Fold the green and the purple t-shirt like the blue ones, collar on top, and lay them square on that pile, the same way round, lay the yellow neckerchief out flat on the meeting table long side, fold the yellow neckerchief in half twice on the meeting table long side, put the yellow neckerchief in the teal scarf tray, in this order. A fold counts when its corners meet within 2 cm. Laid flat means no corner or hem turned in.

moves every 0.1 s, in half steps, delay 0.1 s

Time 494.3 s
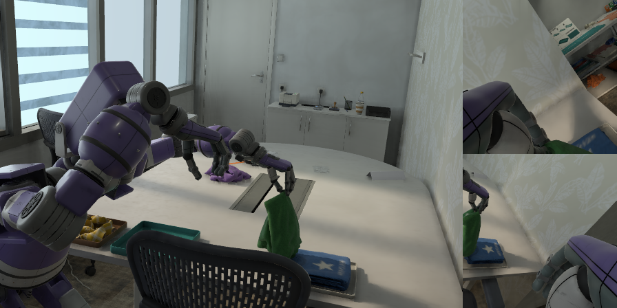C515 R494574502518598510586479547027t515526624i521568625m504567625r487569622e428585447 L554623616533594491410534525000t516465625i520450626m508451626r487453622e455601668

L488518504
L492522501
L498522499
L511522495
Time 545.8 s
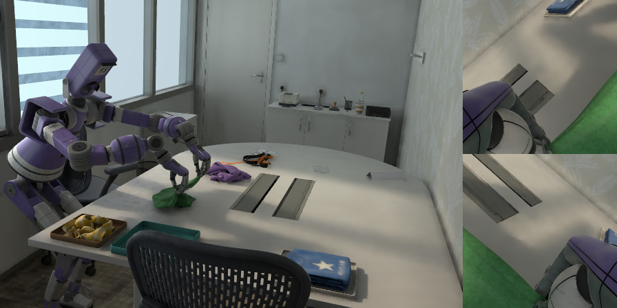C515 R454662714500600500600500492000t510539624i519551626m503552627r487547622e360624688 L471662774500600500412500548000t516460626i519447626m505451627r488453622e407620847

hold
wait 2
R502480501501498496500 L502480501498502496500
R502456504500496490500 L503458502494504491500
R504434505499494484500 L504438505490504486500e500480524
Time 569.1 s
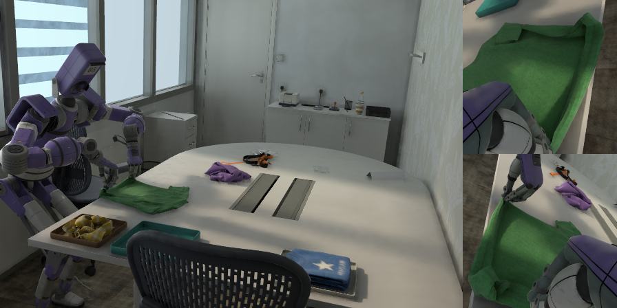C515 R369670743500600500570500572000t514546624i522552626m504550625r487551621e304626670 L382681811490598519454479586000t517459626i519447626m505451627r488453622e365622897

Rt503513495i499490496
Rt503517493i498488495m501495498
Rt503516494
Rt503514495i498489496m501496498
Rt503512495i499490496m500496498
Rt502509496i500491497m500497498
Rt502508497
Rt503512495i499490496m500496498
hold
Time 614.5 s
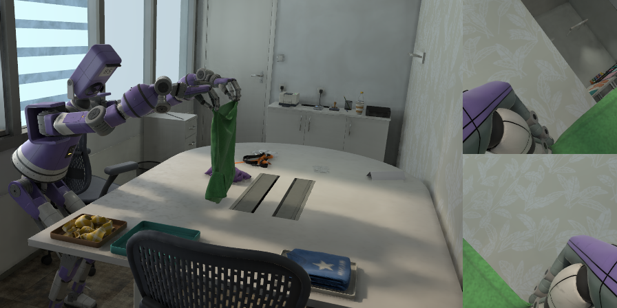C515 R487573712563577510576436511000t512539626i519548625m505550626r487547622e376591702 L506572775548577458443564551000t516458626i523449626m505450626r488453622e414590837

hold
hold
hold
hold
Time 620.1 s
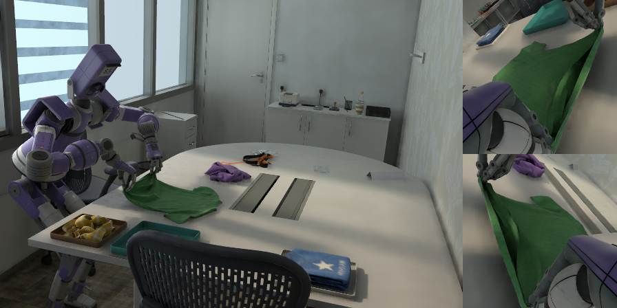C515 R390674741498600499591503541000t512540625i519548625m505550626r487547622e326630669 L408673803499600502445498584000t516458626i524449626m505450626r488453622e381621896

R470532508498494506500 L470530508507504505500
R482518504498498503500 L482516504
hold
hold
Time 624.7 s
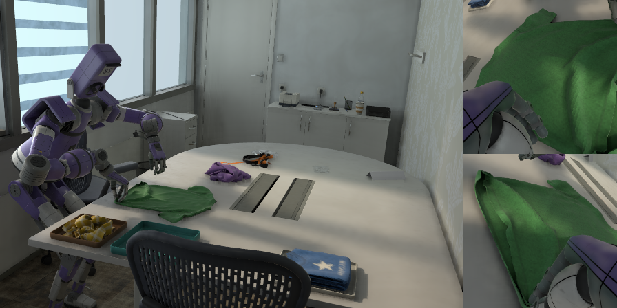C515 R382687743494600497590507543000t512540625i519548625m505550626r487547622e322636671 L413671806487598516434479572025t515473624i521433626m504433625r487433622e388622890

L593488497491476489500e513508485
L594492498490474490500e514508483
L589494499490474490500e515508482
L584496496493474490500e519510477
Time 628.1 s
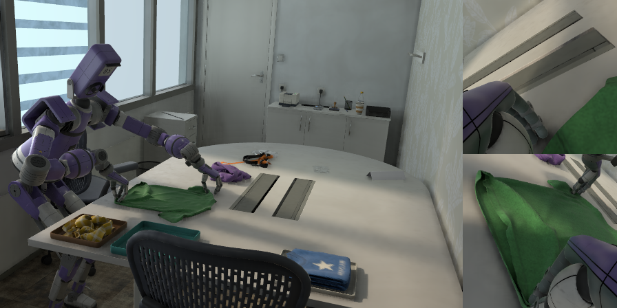C515 R382687743494600497590507543000t512540625i519548625m505550626r487547622e322636671 L484688790505600500400505502025t514473624i521433626m504433625r487432622e407637847

Li500505500m500504500r500505500
Lt500496500i500504500m500505500r500505500
Lt500497500i500504500m500505500r500505500
Lt500497500i500505500m500505500r500505500
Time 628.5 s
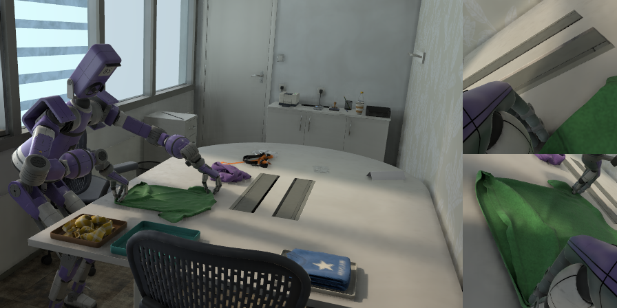C515 R382687743494600497590507543000t512540625i519548625m505550626r487547622e322636671 L484689790505600500400505502015t515468624i521439625m504438625r487438622e407637847

Lt500497500i500504500m500505500r500506500
Lt500497500i500505500m500505500r500506500
Lt501497500i500505500m500505500r500506500
Lt501497500i500505500m500505500r500506500
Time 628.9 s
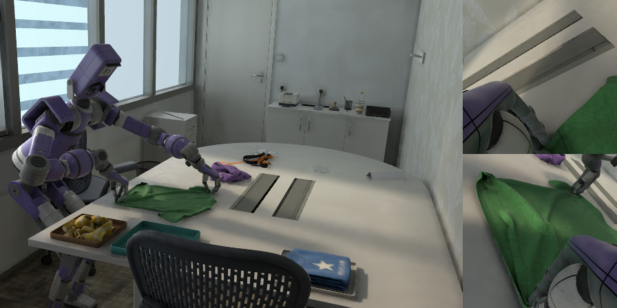C515 R382687743494600497590507543000t512540625i519548625m505550626r487547622e322636671 L484689790505600500400505502006t514465624i521444625m504443625r487445622e407637847

Lt501497500i500505499m500505500r500506500
Lt500496500i500506499m500505500
Lt500495500m500505500
Lt501494499i500504499m501503499
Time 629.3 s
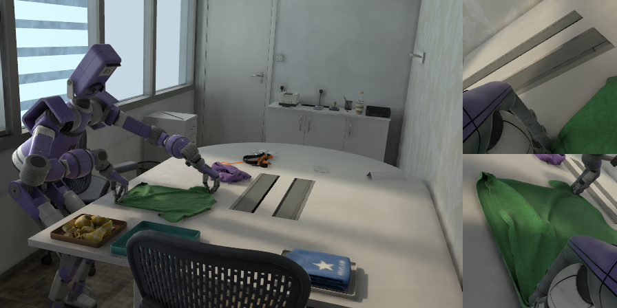C515 R382687743494600497590507543000t512540625i519548625m505550626r487547622e322636671 L485689790506600500400506502000t515463625i521448626m504449626r487453622e407637847

Lt502484495i499510496m501506497
Lt503476490i498516493m501509495
Lt503474489i498516493
hold
hold
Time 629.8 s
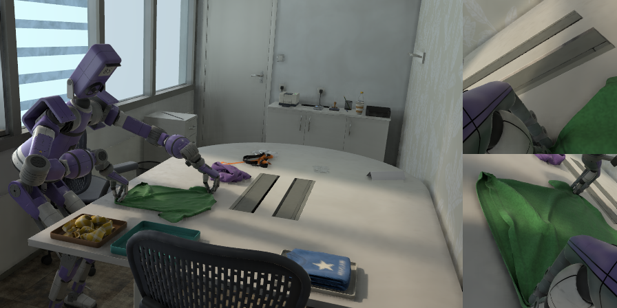C515 R382687743494600497590507543000t512540625i519548625m505550626r487547622e322636671 L484688790506600500400506502000t515462625i521449626m504451626r487453622e407637847

hold
L497494500
L497482500
L497466498e507482507
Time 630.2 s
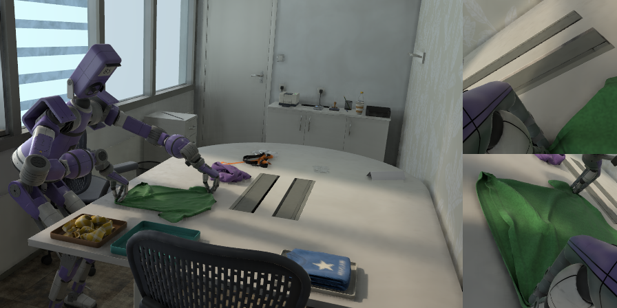C515 R382687743494600497590507543000t512540625i519548625m505550626r487547622e322636671 L484688790505600500400505502000t513462625i517448626m504451626r487453622e407637847

L496456495
L497452490
L496454488
L497456480
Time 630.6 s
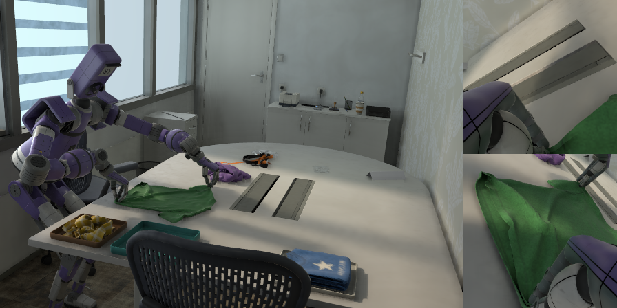C515 R382687743494600497590507543000t512540625i519548625m505550626r487547622e322636671 L484680789506600500400506502000t513462625i517448626m504451626r487453622e408633848

L496458478
L498468479
L497478483
L498488489
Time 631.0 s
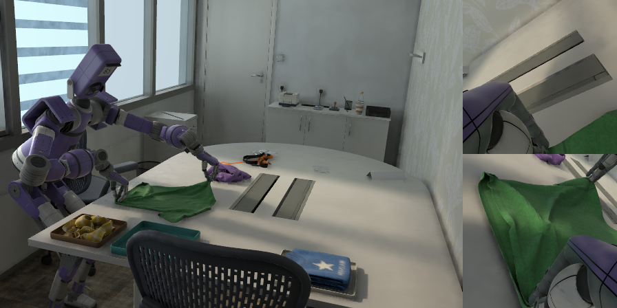C515 R382687743494600497590507543000t512540625i519548625m505550626r487547622e322636671 L483671785506600500400506502000t513462625i517448626m504451626r487453622e410630846

hold
hold
hold
hold
hold
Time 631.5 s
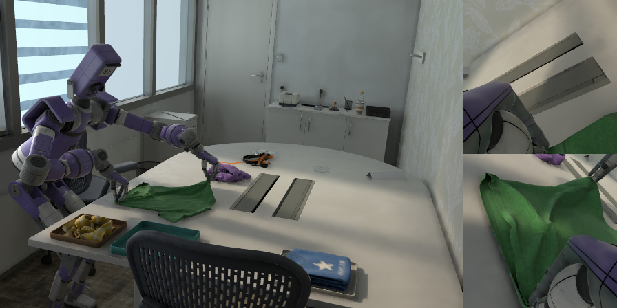C515 R382687743494600497590507543000t512540625i519548625m505550626r487547622e322636671 L483669783505600500400505502000t513462625i517448626m504451626r487453622e410630845

hold
hold
hold
hold
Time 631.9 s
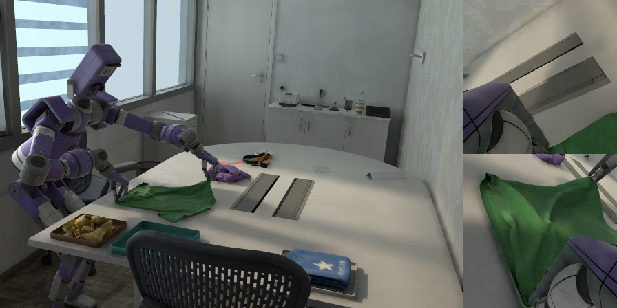C515 R382687743494600497590507543000t512540625i519548625m505550626r487547622e322636671 L483669783505600500400505502000t513462625i517448626m504451626r487453622e410630845

hold
hold
hold
hold
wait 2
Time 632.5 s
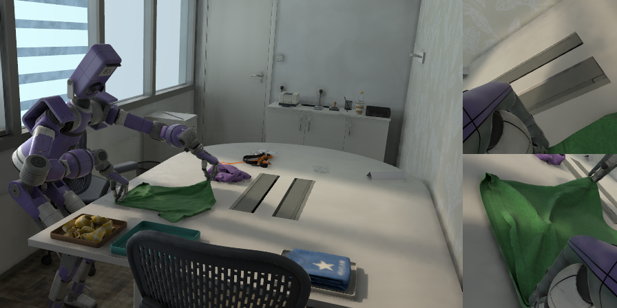C515 R382687743494600497590507543000t512540625i519548625m505550626r487547622e322636671 L483669783505600500400505502000t513462625i517448626m504451626r487453622e410630845

hold
hold
hold
hold
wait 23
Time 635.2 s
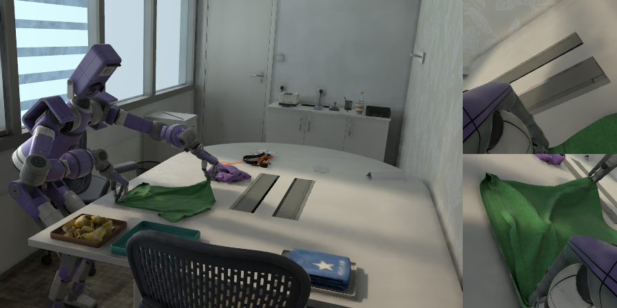C515 R382687743494600497590507543000t512540625i519548625m505550626r487547622e322636671 L483669783505600500400505502000t513462625i517448626m504451626r487453622e410630845

hold
hold
hold
hold
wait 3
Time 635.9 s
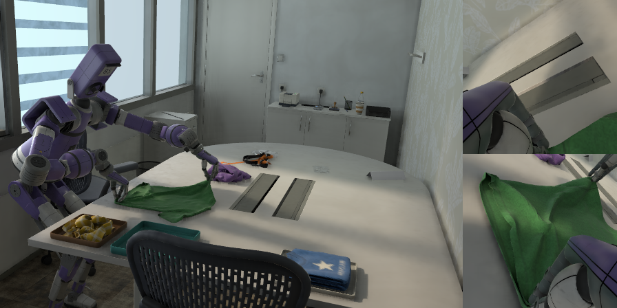C515 R382687743494600497590507543000t512540625i519548625m505550626r487547622e322636671 L483669783505600500400505502000t513462625i517448626m504451626r487453622e410630845

hold
hold
hold
L500498503506500499500
L501496506515500496500
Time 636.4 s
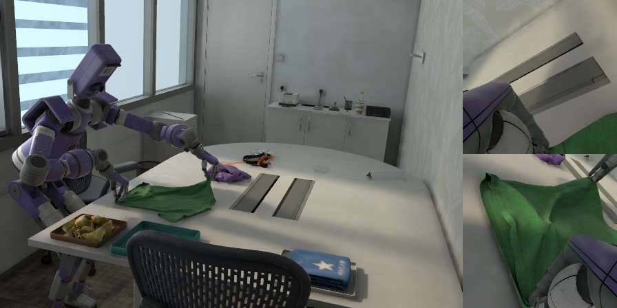C515 R382687743494600497590507543000t512540625i519548625m505550626r487547622e322636671 L483669783505600500400505502000t513462625i517448626m504451626r487453622e410630845

L501496506523500495500
L501496506527500492500
L499496504529500491500e508486479
L499498504531500490500
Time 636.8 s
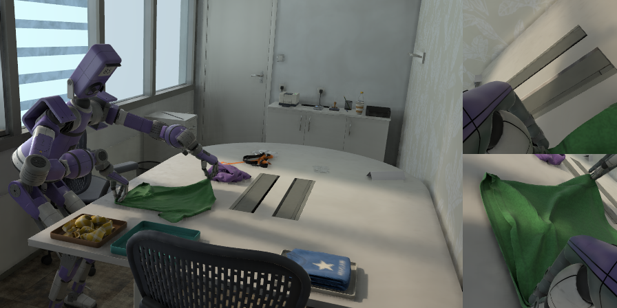C515 R382687743494600497590507543000t512540625i519548625m505550626r487547622e322636671 L483669785510598518401510503000t513462625i517448626m504451626r487453622e411628841

L499500502531500490500
L500502500530500492500
L500502500529500494500
L500506500526500494500
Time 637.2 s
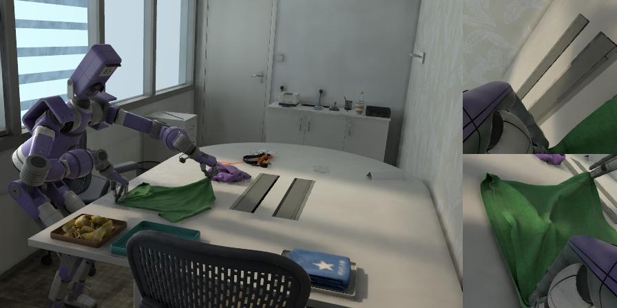C515 R382687743494600497590507543000t512540625i519548625m505550626r487547622e322636671 L483668787517590540401516506000t513462625i517448626m504451626r487453622e412626835

L498526499518500496500
L497544498510502497500
L496548492501500498500
L496540482494500501500
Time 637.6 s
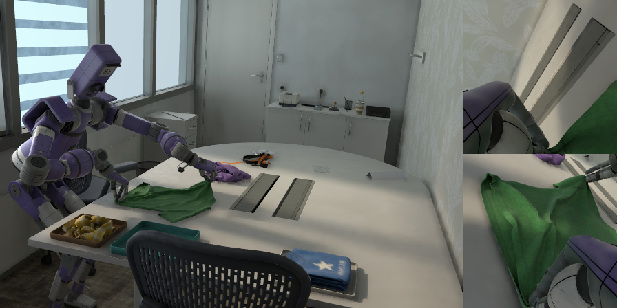C515 R382687743494600497590507543000t512540625i519548625m505550626r487547622e322636671 L483673787519584550402518508000t513462625i517448626m504451626r487453622e411629830

L493536475492500501500
L493530475490500503500e496506485
L495526489482500504500
L500518507474500506500
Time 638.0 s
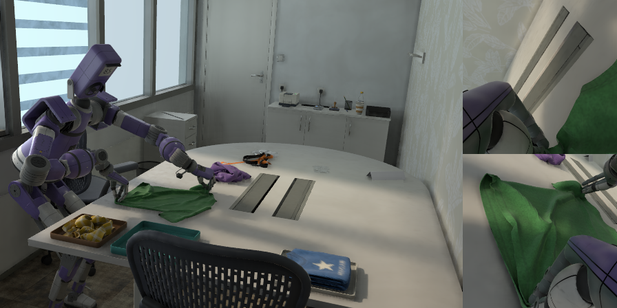C515 R382687743494600497590507543000t512540625i519548625m505550626r487547622e322636671 L481682781518588544402516507000t513462625i517448626m504451626r487453622e410632827

L501518520469500510500
L501514523469500510500
L504512530470500508500
L506510536470500508500
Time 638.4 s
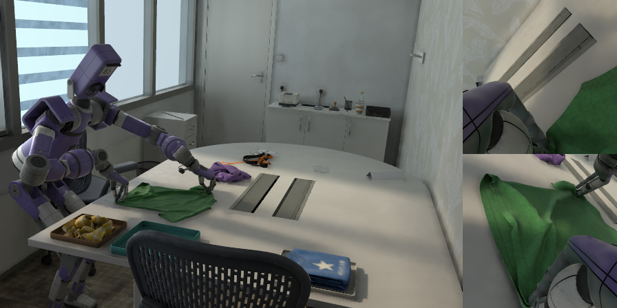C515 R382687743494600497590507543000t512540625i519548625m505550626r487547622e322636671 L481686785512597523401511504000t513462625i517448626m504451626r487453622e409634836

L507508535475502507500
L506504529482502504500
L504502515490500503500
hold
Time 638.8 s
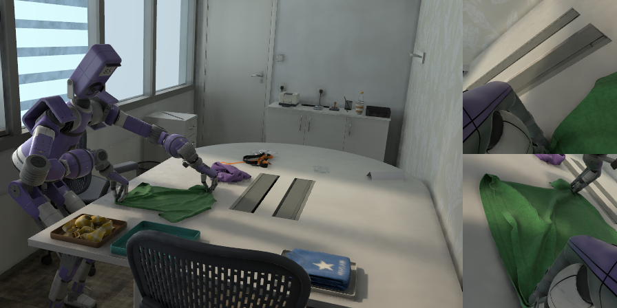C515 R382687743494600497590507543000t512540625i519548625m505550626r487547622e322636671 L482687790508599508400507503000t513462625i517448626m504451626r487453622e407636847

hold
hold
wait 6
R498500499t505527490i501488495m500492496r500501500 Lt504476491m501507496r500499500
R495500497t504514494i501498498m499500497r500508500 Lt503487495i503509497m500499498r500492500
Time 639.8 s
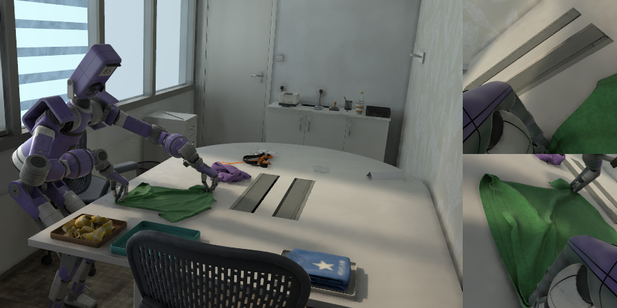C515 R382687743494600497590507543000t512540625i519548625m505550626r487547622e322636671 L483687791507600507400507503000t513462625i517448626m504451626r487453622e407636848

R491500496t502495499i501513502m499513500r499516501 Lt502504499i503493500m500487499r499486501
R488500496t502483499i499522501m499517499r500516500 Lt502514500i503488499m500485500r500477501
R491500496t503481500i500522501m500516500r501510499 Lt501516500i502483499m501483500r501485500
R495500497t501487500i500516499m500508499r501509499 Lt500511500m500490500r501492499
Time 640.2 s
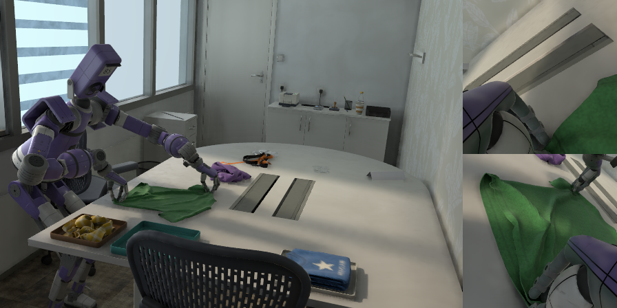C515 R380687742494600497590507543017t515531624i521561627m504565626r487563622e320635670 L483687791507600507400507503016t515470624i520440625m504437626r487434623e407636848

Rt500496500i500505499 Lt500503500
Li500499500m500499500
Ri500498499
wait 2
R502486501498496506500t500502500i500498500m500498500r500498500 L500486500497502500500t500498500i500502500m500502500r500502500
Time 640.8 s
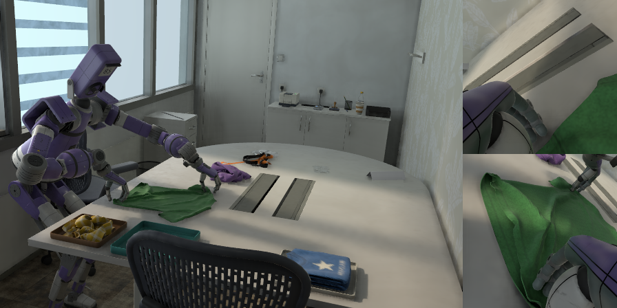C515 R379687742494600497590507543031t515524624i521570625m504570625r488570621e319634670 L483688791507600507400507503031t515476624i521431625m504430625r488430622e407636848

R506472502495494511500t500506499m500499500 L500470500496506499500t500496500i500501500m500501500r500505500
R510462503490494517500t500502500i500499500m500499500 L499456502493510500500t501489498i500505499m500503499e504478525
R509458504488492521500t500506499i500497500m500499500e566486510 L500452503492512501500t500498500i500501500m500501500r500502500
R508466506491488516500t501512497i500493498m500496499 L499458502493516503500t499503500r500497500
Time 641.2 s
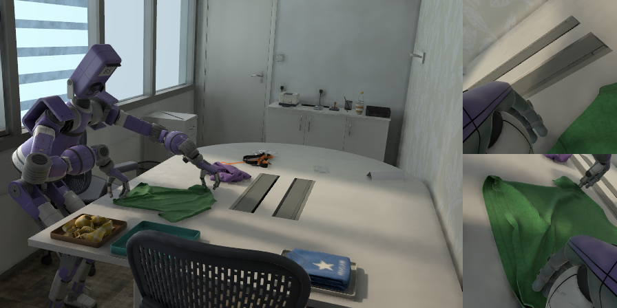C515 R380682742486599493588516546026t515527624i521568625m504569625r488568621e326633670 L483682791507600503400507507024t516471624i521433625m504432625r488434622e408633851

R507480505496488509500t500498500i500501500m500499500 L497466498494520501500r500497500
R505486503498488503500i500503501 L495470494498524499500
R505486506501486498500t499492502 L492470487498528499500
R505490506502486497500 L486474478500528500500
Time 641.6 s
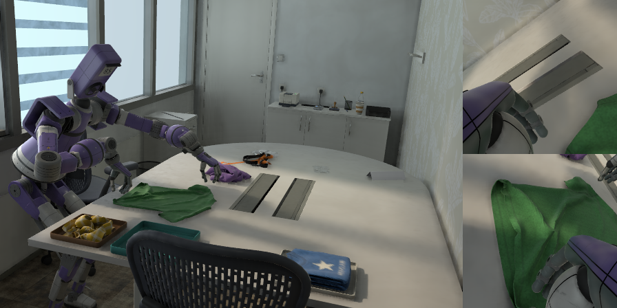C515 R381676743479597487582525552023t516529624i521567625m504567625r488568621e334631672 L482674790507600499403507521026t515474624i521433625m504432625r488432622e408630856

R504492505501486498500 L481474472500528500500
R503492507501486498500 L475476465500530500500
R503494510504486498500 L474478464498528499500
R502494511504486498500 L470478459498528499500
